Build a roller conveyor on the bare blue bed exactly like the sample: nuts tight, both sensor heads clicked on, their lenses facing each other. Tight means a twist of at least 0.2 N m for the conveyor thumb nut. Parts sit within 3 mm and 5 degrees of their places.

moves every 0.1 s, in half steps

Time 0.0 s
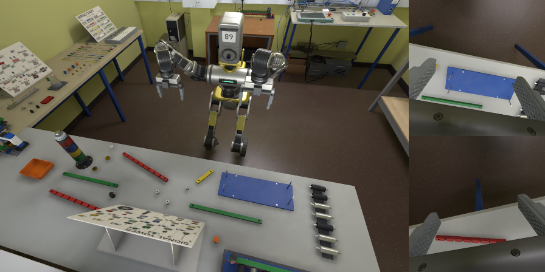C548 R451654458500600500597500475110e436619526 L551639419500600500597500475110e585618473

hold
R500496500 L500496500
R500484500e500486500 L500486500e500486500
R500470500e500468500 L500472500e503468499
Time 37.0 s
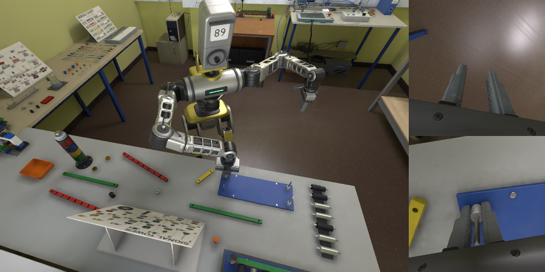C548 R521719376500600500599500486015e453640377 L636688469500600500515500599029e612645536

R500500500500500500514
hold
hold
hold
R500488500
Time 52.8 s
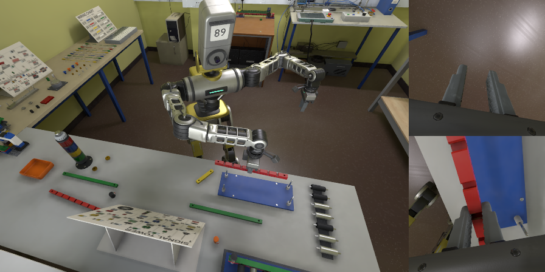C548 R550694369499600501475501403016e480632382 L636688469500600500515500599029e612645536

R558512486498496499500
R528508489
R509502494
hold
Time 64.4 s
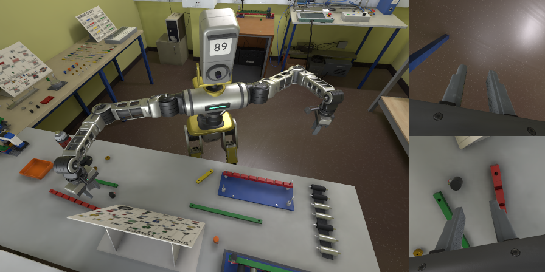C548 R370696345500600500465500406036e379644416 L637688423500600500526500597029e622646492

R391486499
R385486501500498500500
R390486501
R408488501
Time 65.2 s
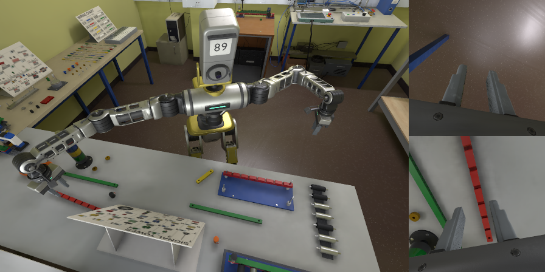C548 R338692345500600500467500406036e383640401 L637688423500600500526500597029e622646492

hold
R500522500
R500546500
R500570500
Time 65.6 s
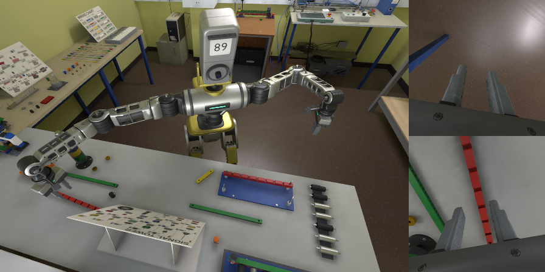C548 R338699345500600500467500406036e383641401 L637688423500600500526500597029e622646492

R501586498
R501586498
R500574500
R500558500498500499500
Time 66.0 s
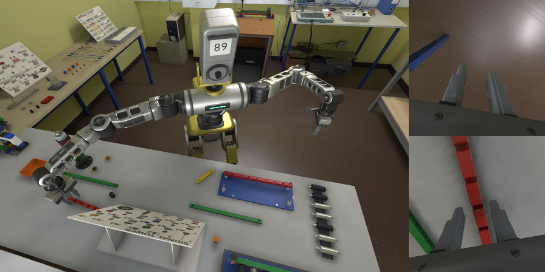C548 R338716345500600500467500406036e384645399 L637688423500600500526500597029e622646492

R500544500
R501524498
hold
hold
R500498500500500500464
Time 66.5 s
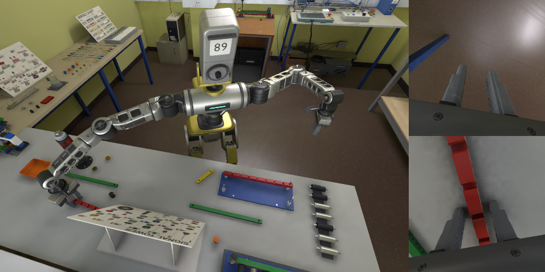C548 R339721345500600500467500406036e385648397 L637688423500600500526500597029e622646492

hold
hold
hold
hold
hold
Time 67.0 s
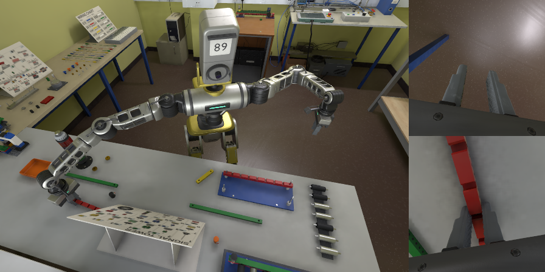C548 R339721345500600500467500406016e385648397 L637688423500600500526500597029e622646492

R499478502
R500452500
R507420500
R517396499
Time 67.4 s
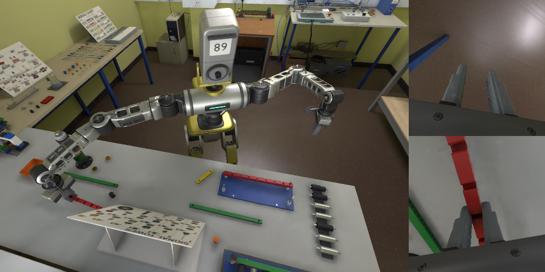C548 R340708345500600500467500406016e383644401 L637688423500600500526500597029e622646492

R528386500
R544394501
R574424501
R602458501
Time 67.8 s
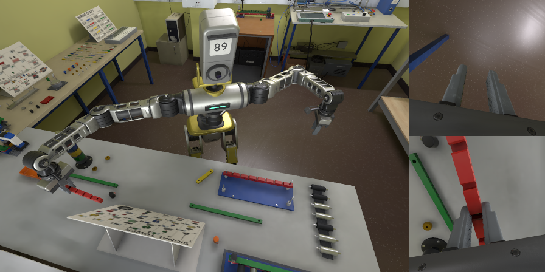C548 R352688345499600500466499406016e381642410 L637688423500600500526500597029e622646492

R618484501501498498500
R623500502501496498500e495512527 Le498500499
R626506501e498512515
R627506502
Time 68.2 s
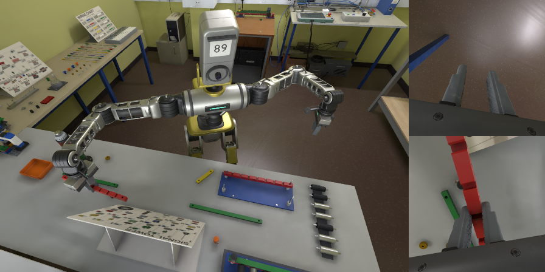C548 R379687345499600499468499405016e379644417 L637688423500600500526500597029e622646492

R627506502502498497500
R627508502
R627508502501498498500
R627506502499496497500
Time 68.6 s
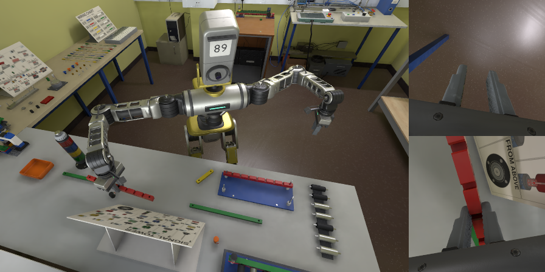C548 R406689345499600500469499405016e380643413 L637688423500600500526500597029e622646492

R627506502e510488452
R626508504e517482440
R626508504501498498500 Le500504500
R626508504e531482421 Le503512499
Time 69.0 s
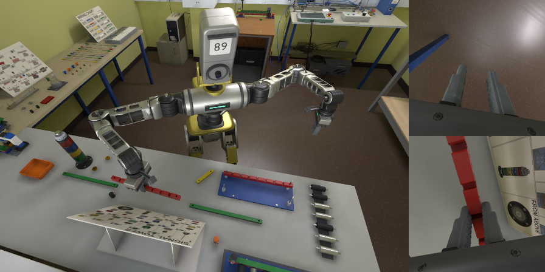C548 R434690346499600499470499405016e383641401 L637688423500600500526500597029e622645493

R627506502501496498500e542472415
R624504503e550476413
R623508505e564482410
R624506503501498498500e575484410
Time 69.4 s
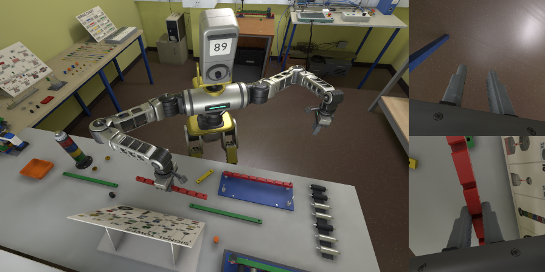C548 R461691346499600499472499404016e395635381 L637688423500600500526500597029e622646492

R624504503501498498500e584486415
R624506503501498498500e592488422
R623506502501498498500e601490430
R623504502e604496439
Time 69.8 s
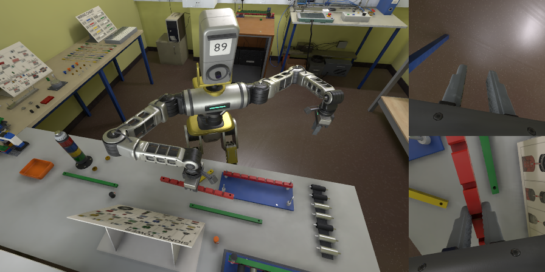C548 R485693347499600500473500404016e415633364 L637688423500600500526500597029e622646492

R623504502499498497500e610498450
R624504503e615498460
R623506502500498500500e621500470
R623506502500496500500
